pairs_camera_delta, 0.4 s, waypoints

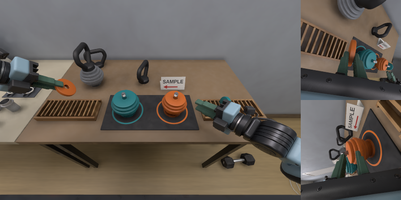R 186 21 453, -62 -38 69, 30 70 65, 24. L -333 -52 427, 46 16 87, 82 -45 -35, 13. Base. Head 0 50. Camera 1252, 0 -64 -77

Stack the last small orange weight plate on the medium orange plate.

R: position x=+62 y=-7 z=+2 rotation rx=-6.2 ry=+17.2 rz=-21.5 | L: position x=+96 y=+8 z=+3 rotation rx=+7.2 ry=+13.8 rz=-20.9 grip=-13 | base forward=+0 left=+0 turn_left=+0.0
